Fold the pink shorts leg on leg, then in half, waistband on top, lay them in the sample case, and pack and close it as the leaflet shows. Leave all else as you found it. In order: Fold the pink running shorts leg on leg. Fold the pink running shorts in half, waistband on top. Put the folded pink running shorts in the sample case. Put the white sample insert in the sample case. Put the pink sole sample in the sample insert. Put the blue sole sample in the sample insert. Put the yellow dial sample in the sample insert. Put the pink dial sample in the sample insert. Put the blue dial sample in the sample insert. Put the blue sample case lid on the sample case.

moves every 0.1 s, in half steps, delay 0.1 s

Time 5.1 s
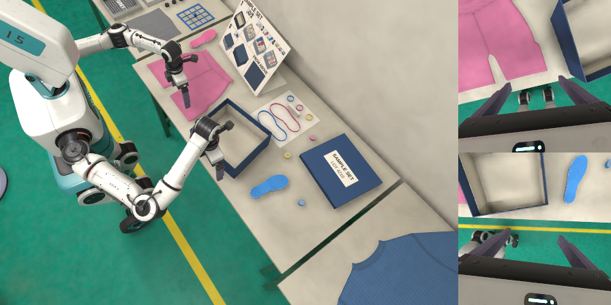C563 R487750369504600501548499412128e443713315 L450761455499600500549501413128e391713497

hold
B504500500
B514500500
B527500500
B540500499
B551500499
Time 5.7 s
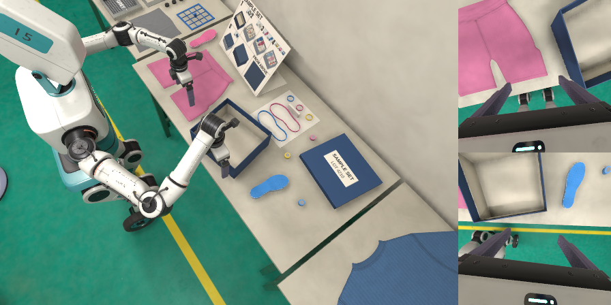C563 R494750372504600501548499412128e448713318 L457760459500600501549501413128e396713500

B558500499
B561500500
B561500500
B557500499
B551500499
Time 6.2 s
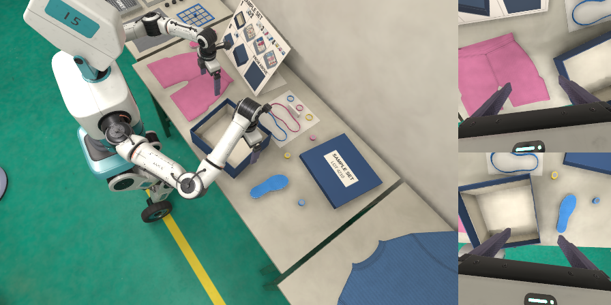C563 R523750388503600500548499412128e475713332 L485761474499600500548501413128e423713515

B542500499
B531500500
B518500500
B506500503
B499500513
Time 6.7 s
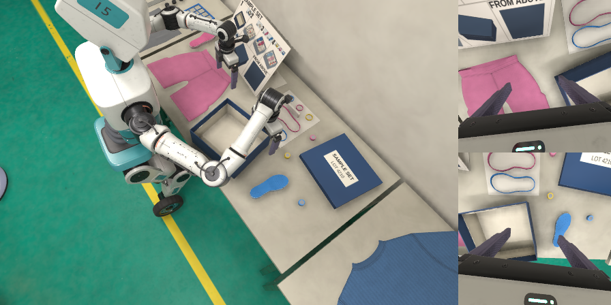C563 R538750396503600500548499412128e493713342 L501761483499600500548501412128e442713524

B498500529
R501500504 L500500503 B500500545
B501500557
L500500503 B501500564
L498500501 B500500567
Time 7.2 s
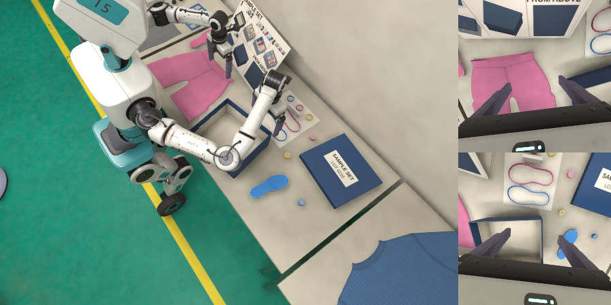C563 R542750419503600501560499420128e503713356 L492761499499600500561501421128e429713530

B500500563
B500500555
R500500500 B501500542
B500500527
R500500497 L502500499
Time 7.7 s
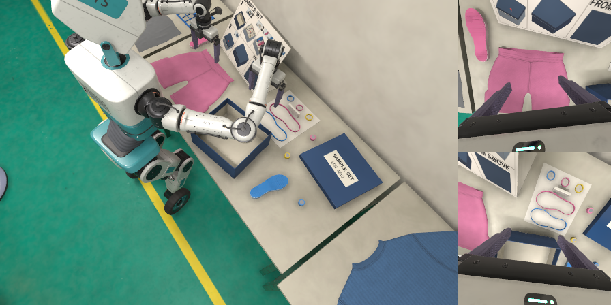C563 R541750450503600501575499434128e517713383 L476761519500600500576500435128e407714537

R501500494 L502500496
hold
hold
hold
hold
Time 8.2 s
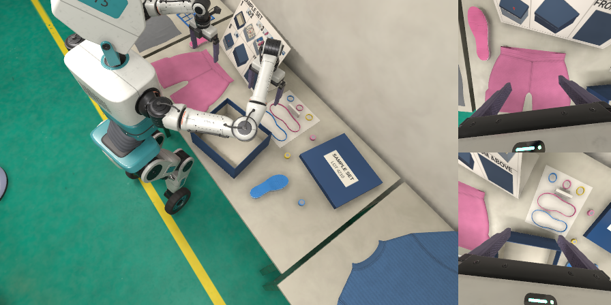C563 R541750451503600502576499435128e518713385 L475761519499600500576501435128e405714537

hold
R493500508 L496500501
R485500517500500500497 L488500502500500500497e490492510
R480500526 L481500505500502500500e480488516
R475504533502502499494e501486514 L475502507500502500494e476490522
R469508541502502499504e501474514 L469502507e472490523
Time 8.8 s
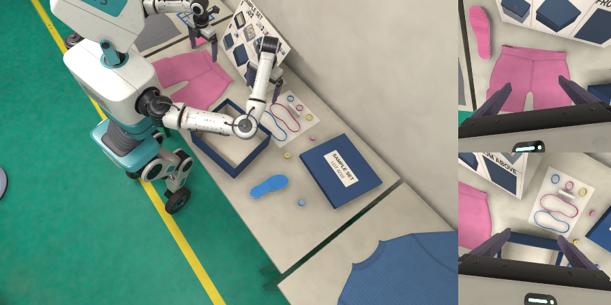C563 R538750454503600502576499435128e519713387 L473761519499600500576501435125e403712539

R464506547502502499497e502476522 L467498506500502500497e469482525
R457510552502502499500 L461502506e466492525
R456510561503504500495 L459502507498504501495e466498525
R453510563 L455504508e462494526
R450510566502502499496 L449504507500504500496e454484526
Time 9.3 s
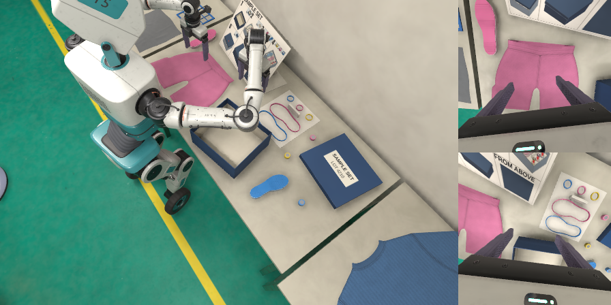C563 R528753468505600503574498433114e520709395 L463761521499600500575501433114e394710546

R450514569502504499500e501494556 L448504509500504500500e453490525
R450512569502504499495 L449504507498504501495
R450512566503504497500 L452506508
R449518561503504497496 L452510508498504501496
R451516563 L452510508
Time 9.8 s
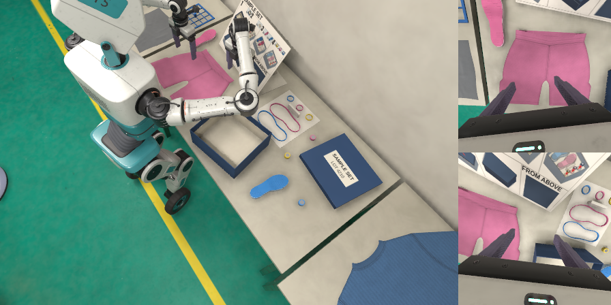C563 R515756486506600503571498430105e520707411 L450763523500600500572500431105e382709553

R450514566502502499495 L454510506501504502495
R453516566502504499500 L455512508501504502500
R455520562503504500496 L456514510498504501496
R456522561504504499500 L461516509498504501500
R458524559503504497495 L462516507500504500495
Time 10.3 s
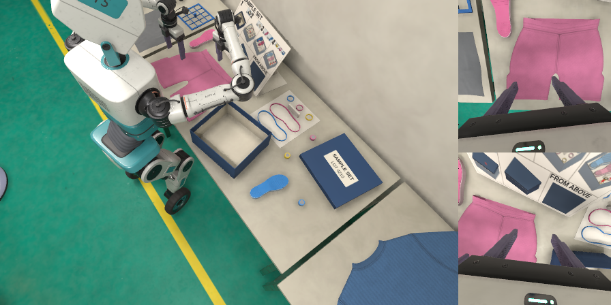C563 R503760502508600504569497428092e516708428 L438765525500600501570501429092e370712557

R461522557 L462514507
R464520557502502499496 L461514509500504500496
R463518556503504497500 L463516509
R463520553503504497495 L465516510500504503495
R466522553503504497500 L465516508500504503500
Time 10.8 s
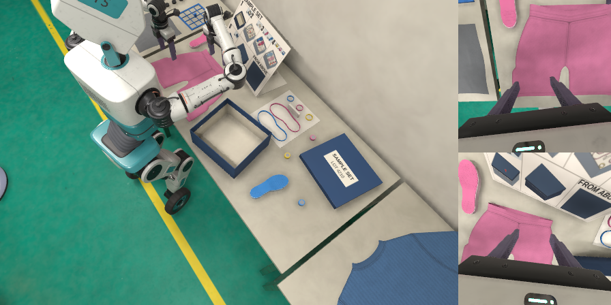C563 R491766519510599505567497426083e509710444 L427770528500600500567500426083e359715559

R467524555503504497496 L467516506500504500496e463502502
R467524552 L467516506500504500500
R470524549503502500495 L469514509500504500495
R475522548504504499500 L471516508
R476522547503504497494 L471516508500502500494
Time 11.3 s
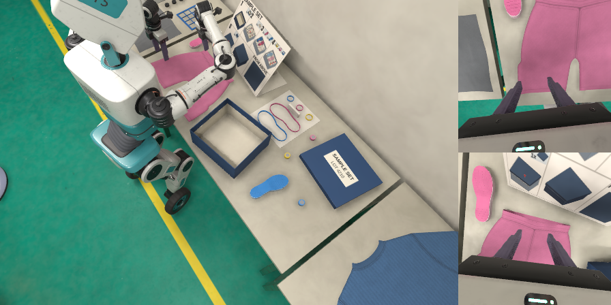C563 R482773533511599506564498423069e499712456 L418774530500600500564501423069e349716559

R475522546503504497500 L471518508500504500500
R475524543503504497494 L472520507498504501494
R475528543503504497500 L475524504498504501500
R476532540502504499495 L478526505500504500495
R480528536502504499500 L481526505501504502500
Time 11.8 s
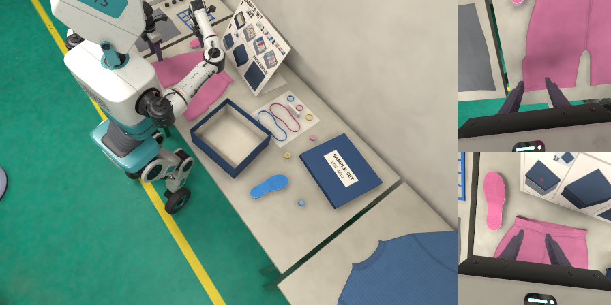C563 R475779546513599507561498421057e488715466 L410780532499600500562500421057e340719558

R485524533503502497497 L484522505501504502497
R487522526504502499500 L485520504500504500500
R489520522503502500497 L487518503500502500497
R493518516502502499500 L490516503500502500500
R494516515502502499500 L493512503
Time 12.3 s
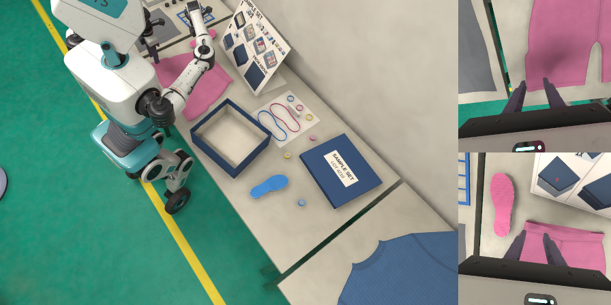C563 R471786554514599508559499419046e478718472 L406786533499600500559501419046e335721557

R496512511 L494510502
R496508508 L497510503
L498506501500502500500
R498502501500502500503 L498502501500502500503
hold
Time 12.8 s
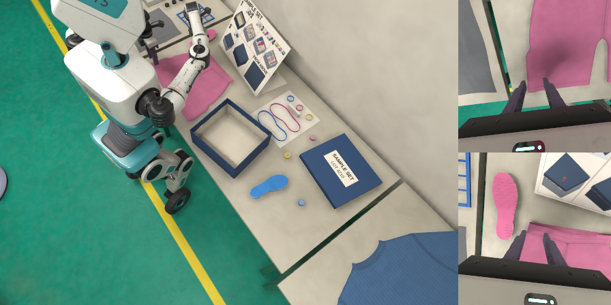C563 R470789556514599509558499419046e473719474 L404789534499600500558501419046e333722557

hold
hold
R501500502500500500495 L502498499500500500497
hold
L500500500
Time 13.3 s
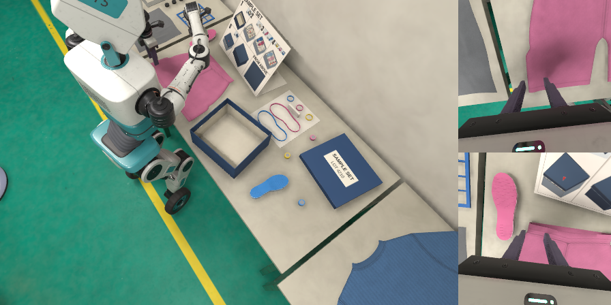C563 R470789556515599509557499418049e473719475 L404788533499600500558501418049e333722557

R500500500502500499506 L500500500500500500506
hold
R500500500500500500500 L500500500
R500504497 L500504500
R502514493 L502512499
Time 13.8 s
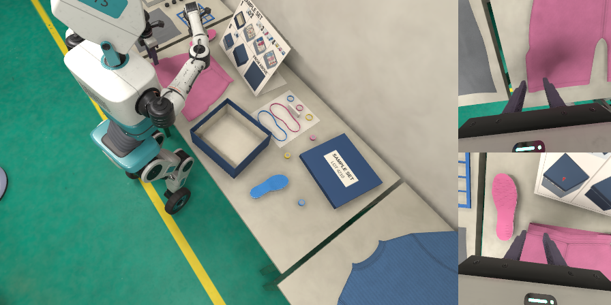C563 R470789556515598509557499418045e473719474 L404788533499600500558501418045e333722557

R505522493 L503518497
R506526495 L505524496
R505526493 L503524495502498499500
R505522493 L503522495
R502516496 L503516495
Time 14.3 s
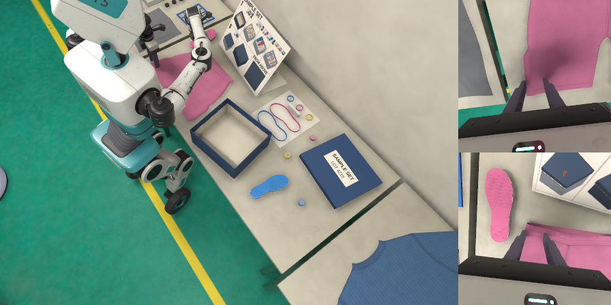C563 R471795555515598509557499418045e476722473 L405793533499600501558501419045e334724557

hold
hold
hold
R500500500
R500504500 L500502500
R500506500 L500506500
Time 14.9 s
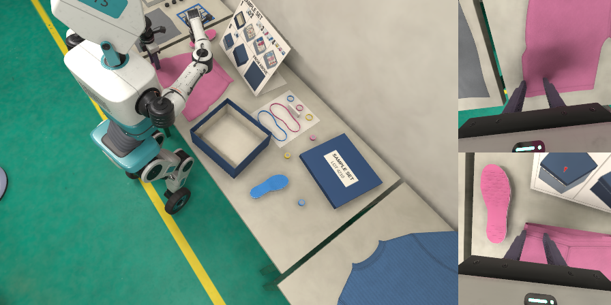C563 R471797554515598509557499418045e476723473 L405795532500600501558501419045e335726557

R500506500 L500508500
R500508500 L500506500
L501506502
R502508499498500501497 L501506502
R500508500498500501490 L500506500
